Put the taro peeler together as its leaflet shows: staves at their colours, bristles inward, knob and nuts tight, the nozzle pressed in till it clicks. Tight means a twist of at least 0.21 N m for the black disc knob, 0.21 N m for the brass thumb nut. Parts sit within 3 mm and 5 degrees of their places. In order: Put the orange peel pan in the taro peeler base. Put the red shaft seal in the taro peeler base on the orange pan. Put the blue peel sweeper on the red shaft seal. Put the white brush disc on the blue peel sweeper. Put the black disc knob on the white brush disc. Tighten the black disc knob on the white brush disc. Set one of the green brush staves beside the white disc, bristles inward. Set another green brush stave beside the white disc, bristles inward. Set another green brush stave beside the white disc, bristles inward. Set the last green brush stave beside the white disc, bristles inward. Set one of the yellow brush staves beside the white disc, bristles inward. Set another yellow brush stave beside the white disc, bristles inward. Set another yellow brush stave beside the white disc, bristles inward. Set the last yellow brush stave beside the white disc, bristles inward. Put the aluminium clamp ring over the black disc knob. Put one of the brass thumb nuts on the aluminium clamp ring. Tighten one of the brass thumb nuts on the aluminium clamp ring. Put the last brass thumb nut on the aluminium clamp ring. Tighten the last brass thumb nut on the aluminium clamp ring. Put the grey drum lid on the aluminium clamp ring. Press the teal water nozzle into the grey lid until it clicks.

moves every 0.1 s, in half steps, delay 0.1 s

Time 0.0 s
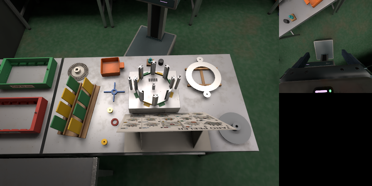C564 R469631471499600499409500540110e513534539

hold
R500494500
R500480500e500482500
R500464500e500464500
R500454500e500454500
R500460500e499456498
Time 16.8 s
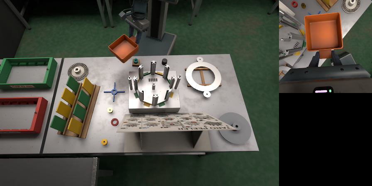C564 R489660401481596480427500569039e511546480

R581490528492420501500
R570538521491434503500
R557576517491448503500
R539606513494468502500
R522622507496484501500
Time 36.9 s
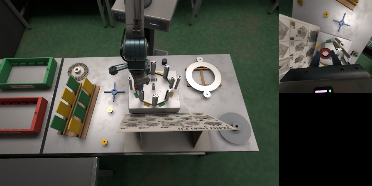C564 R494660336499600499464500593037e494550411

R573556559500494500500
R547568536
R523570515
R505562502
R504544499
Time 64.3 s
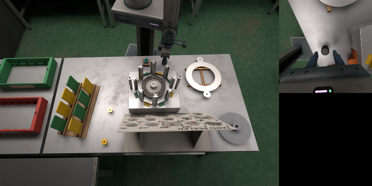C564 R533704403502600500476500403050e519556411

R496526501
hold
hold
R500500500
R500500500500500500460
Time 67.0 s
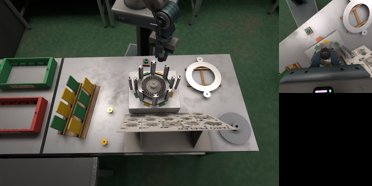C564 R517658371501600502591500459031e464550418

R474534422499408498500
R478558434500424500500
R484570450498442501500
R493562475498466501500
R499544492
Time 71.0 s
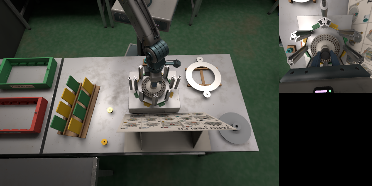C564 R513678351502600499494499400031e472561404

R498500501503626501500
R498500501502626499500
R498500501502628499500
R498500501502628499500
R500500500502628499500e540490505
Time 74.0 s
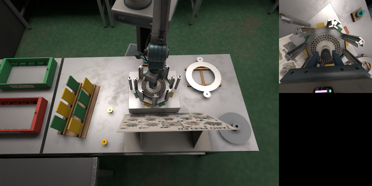C564 R509679349498600501541500591046e514555410

R498500501500374500500
R503500501500374500500
R500498500500376500500
R500500500502376499500
R500500500502376499500
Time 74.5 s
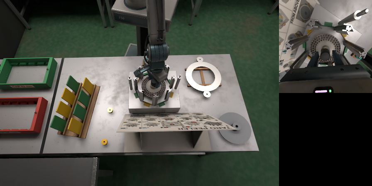C564 R510679347498600499435500576046e502554408

R500500500500376500500
R500498500499376498500
R500498500500376500500
R498500501500376500500
R500502500500374500500
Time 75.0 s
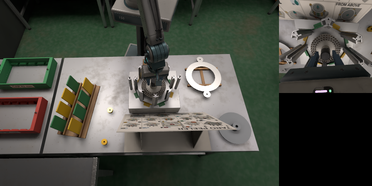C564 R513679348500600498403500475046e490555406

R498500501500374500500e446516492
R499498498500376500500
R498498501500376500500
R500500500500376500500
R500502500500376500500
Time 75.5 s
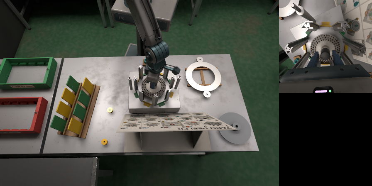C564 R513679350502600499480500402046e478559405

R499502498500376500500
R500500500499376498500
R500500500500376500500
R501500502500374500500
R502500499500374500500
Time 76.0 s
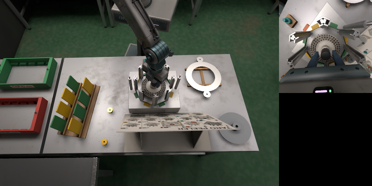C564 R510679352501600501580500439046e466565403

R500500500500376500500e455536493
R500500500500384500500
R500500500500424500500
R500500500500478500471
R500500500500546500500
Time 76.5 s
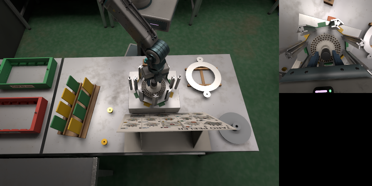C564 R509679350500600502594500534046e457573401

R500500500499596498500
R497500499500620500500
R497500499500626500500
R497500499500628500500
R498500501500628500500
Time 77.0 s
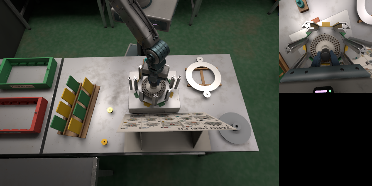C564 R510679352501600502592499460030e464567402

R498500501500626500500
R498500501500626500500
R498502501500626500500e541480506
R498502501500626500500
R498502501500624500500
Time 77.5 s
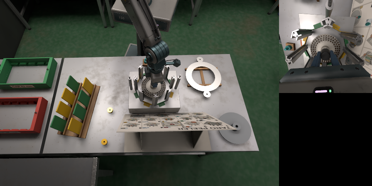C564 R513679351502600499502499400030e475560404

R498502501501624502500
R498500501503626501500
R498500501502626499500
R498500501500624500500
R498500501500624500500
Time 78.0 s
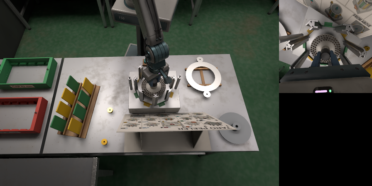C564 R513679348501600498411500455030e487556406

R498500501502626499500
R498500501502626499500
R498500501500624500500
R498500501500624500500
R498500501500624500500
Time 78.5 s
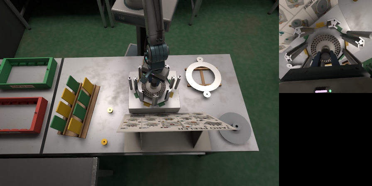C564 R511679347499600499420500560030e500554408

R498500501500626500500e540502505
R497500499500626500500
R497500499501624502500
R496500501501624502500
R496500501500624500500
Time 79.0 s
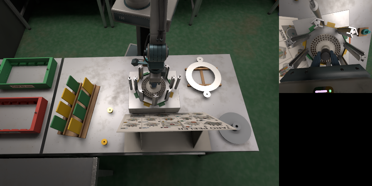C564 R509679348499600501520500598030e511555409

R498500501500626500500
R498500501502626499500
R498500501502624499500
R496500501502616499500
R496498501502576499500
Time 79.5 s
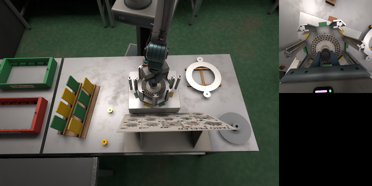C564 R509679351500600501597499525030e523558411

hold
hold
hold
R498500501500500500500
hold
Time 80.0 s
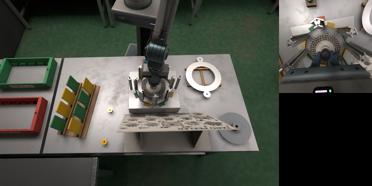C564 R510679351501600502600499491030e527559412

hold
hold
R500500500500500500500
hold
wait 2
R498500501500446500515
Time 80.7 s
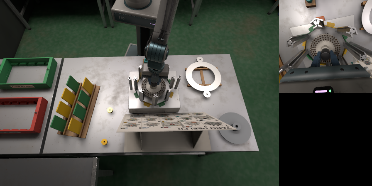C564 R510679351501600502599499490030e527559411

R498500501500396500500
R496500501500374500500
R500498500500376500500
R501498502500376500500
R500500500500376500500
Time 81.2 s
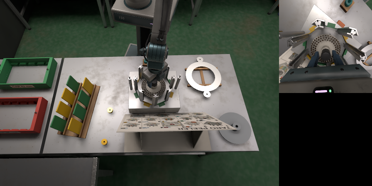C564 R508679350499600502569500572045e519557410

R500500500500374500500
R500500500500374500500
R500500500500376500500
R500500500500376500500
R500500500502376499500
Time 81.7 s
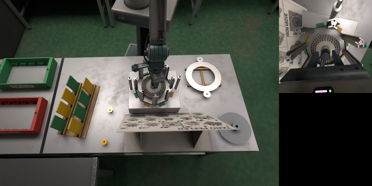C564 R510679347498600499464500593045e507555409

R499500498502376499500
R497500499500376500500
R498500501499376498500
R500500500500376500500
R500500500500374500500
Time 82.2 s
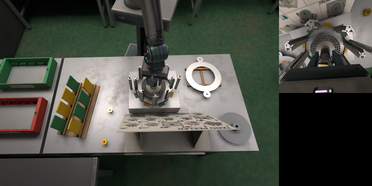C564 R512679347500600498400500509045e496555407

R500500500500374500500e446512492
R501502502500376500500
R500502500500376500500
R503500501500376500500
R500500500500376500500
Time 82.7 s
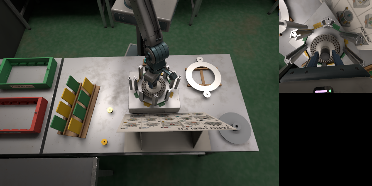C564 R513680350501600499449499414045e483558405

R498500501500376500500
R498500501500376500500
R500498500500376500500
R500500500500374500500
R497500499500374500500
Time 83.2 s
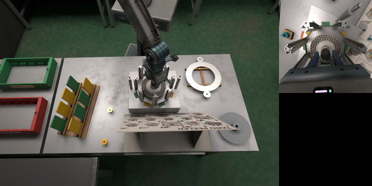C564 R511679352502600501555500417045e471563403

R498500501500376500500
R500500500500376500500
R501500502500376500500e455536493
R500500500500384500500
R498500501499424498500
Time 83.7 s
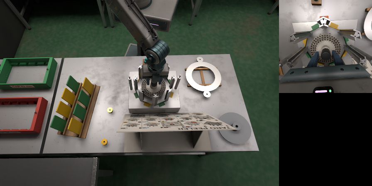C564 R509679351500600502599500513045e460570402

R501500502500478500472
R503500501500546500500
R502500499500596500500
R500500500500620500500
R500500500500624500500
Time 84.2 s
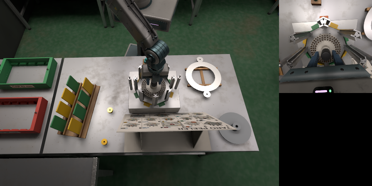C564 R509680351501600501600500491045e460570402

R500500500500626500500
R496500501500626500500
R496500501500624500500
R498500501502624499500
R498500501502626499500
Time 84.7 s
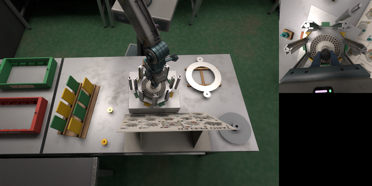C564 R512680351502600500536499407031e471562403

R498500501501626502500
R498500501503626501500e543484506
R498500501503624501500
R498500501502624499500
R498500501502626499500
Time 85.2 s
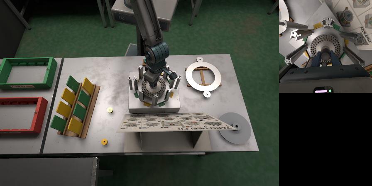C564 R513680349501600498431499427031e483557405

R498500501502626499500
R498500501502624499500
R496500501502624499500
R496500501502626499500
R496500501500626500500
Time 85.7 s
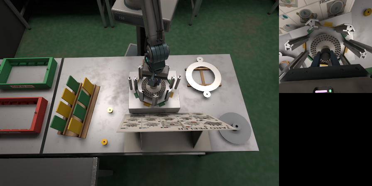C564 R512680347499600498405500530031e495555407

R496500501500624500500
R498500501500624500500
R498500501500626500500
R498500501500626500500e540504505
R498500501500624500500
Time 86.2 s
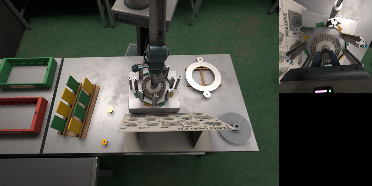C564 R509680348499600500487500599031e507555408

R498500501501624502500
R498500501501626502500
R498500501500626500500
R498500501500624500500
R498500501502624499500
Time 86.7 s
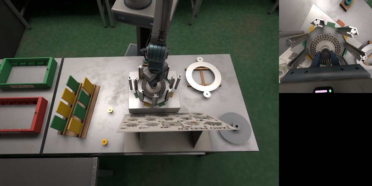C564 R509680350500600501584500555031e519557410

R498500501502616499500
R498500501502576499500
hold
R498500501500504500500
hold
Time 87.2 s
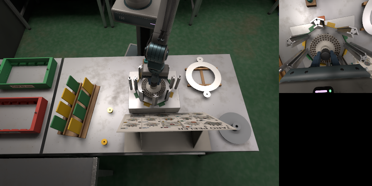C564 R510680351501600502600499491031e528560411

hold
R498500501500450500515
R498500501500400500500
R500500500500376500500
R502500499500376500500
R502500499500376500500
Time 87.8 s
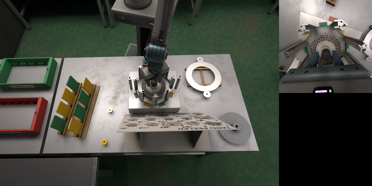C564 R508680350500600502589500545046e522558410

R500500500500376500500
R500498500500376500500
R501498502500376500500
R501500502502376499500
R500500500502376499500
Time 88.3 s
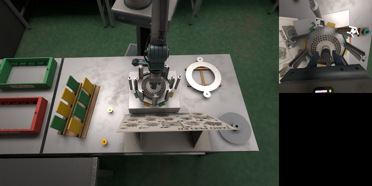C564 R509680348498600500498500600046e510555409

R500500500499376498500
R501500502499376498500
R499500503500376500500
R500498500500376500500
R500500500500376500500
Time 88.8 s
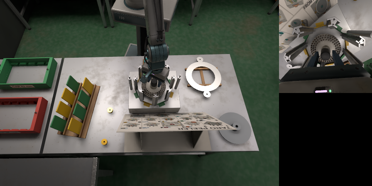C564 R512680347499600498409500542046e499555407

R498500501500376500500
R498500501500376500500
R500500500500376500500
R500500500500376500500
R498500501500376500500
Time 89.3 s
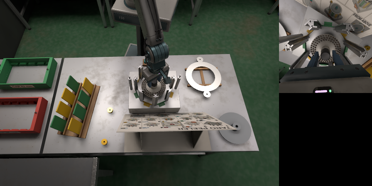C564 R513680349501600498422500437046e487556405

R498500501500376500500
R500500500500376500500
R502500499500376500500
R500502500500376500500
R498500501500378500500
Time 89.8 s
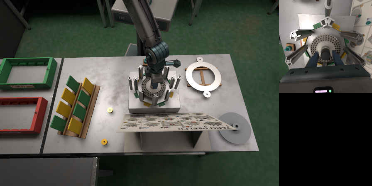C564 R512680351502600500523500403046e475561404

R498500501500378500500
R500500500500376500500e450532493
R499500498499382498500
R499500498499418498500
R500500500500468500471
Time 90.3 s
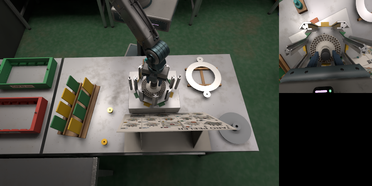C564 R510680351501600502597500476046e463568402

R501502502500534500500
R497502503500588500500
R499502503500614500500
R499502503502622499500
R501502504502622499500
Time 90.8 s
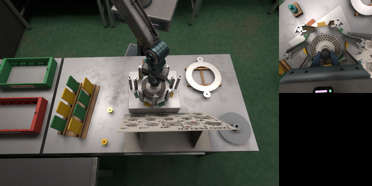C564 R511680352502600501583499445031e467565403

R501502504502622499500
R501502502501620502500
R501502502503620501500
R501500502502620499500
R501500502502620499500
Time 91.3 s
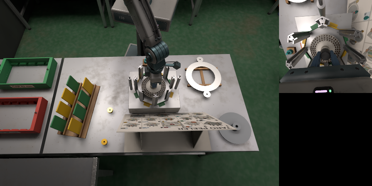C564 R513680351502600499491499400031e478559404

R501500502502620499500
R498502501502620499500
R498502501502618499500
R498502501502618499500
R498502501502620499500
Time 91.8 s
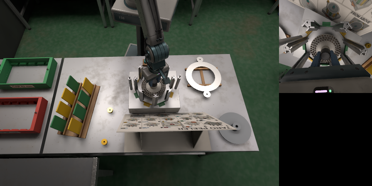C564 R513680348500600498408499461031e490556406

R500502500502620499500
R500500500502620499500e534500505
R499500498500618500500
R497500499500618500500
R497500499500620500500
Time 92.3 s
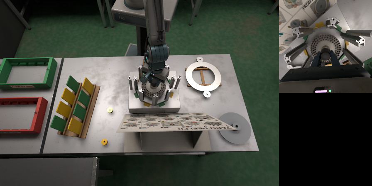C564 R511680347498600499421499562031e501555407

R497500499500620500500
R497500499500620500500
R496500499500618500500
R496500499501616502500
R496500499501604502500
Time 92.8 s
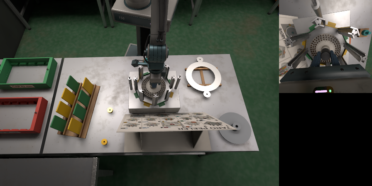C564 R509680348499600501517499599031e512556409

R496500499501590502500
R497500499501574502500
R498502501501560502500
R498502501500548500500
R498502501500536500500
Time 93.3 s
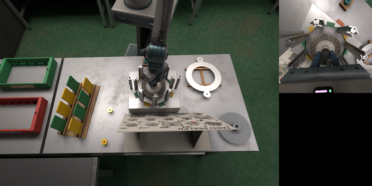C564 R509680350500600502581499559031e521558410

R498502501500520500500
hold
hold
R496500501500528500500
R496500501500552500500
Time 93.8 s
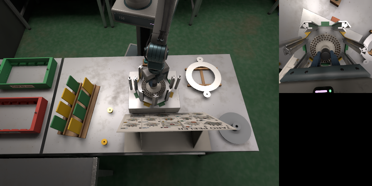C564 R509680350500600501590499544031e523558411

R496500501500542500500
hold
R498500501502502499500
hold
hold
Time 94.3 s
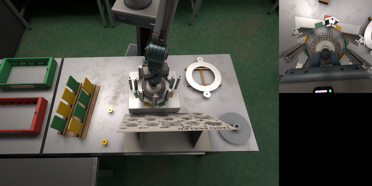C564 R509680351500600501598499520031e525559411

R498500501500526500500
R498500501500548500500
R498500501500538500500
R498500501500518500500
hold
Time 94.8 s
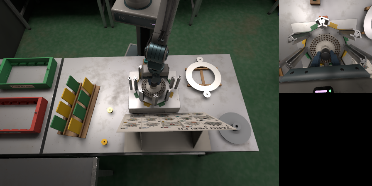C564 R509680351501600502600499499031e528560411

hold
R497500499500504500515
hold
R500500500
hold
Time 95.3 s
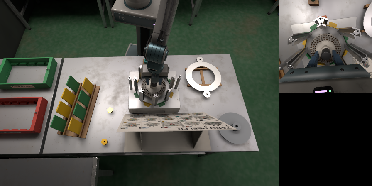C564 R509680351501600502600499496046e528560411

hold
hold
R499466503
R497432503
R488414502
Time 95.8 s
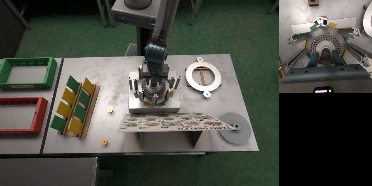C564 R509678351501600502600499496046e528559412

R472418500500500500480
R442430500501502497500
R408444506501504496500
R383466511501506496500
R373486513501504496500
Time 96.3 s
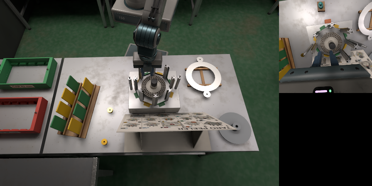C564 R498659352502600501600498495026e521549419

R370504511499504496500
R366512513498506494500
R369518514500506494500
R374520512501504496500
R376524511499504496500
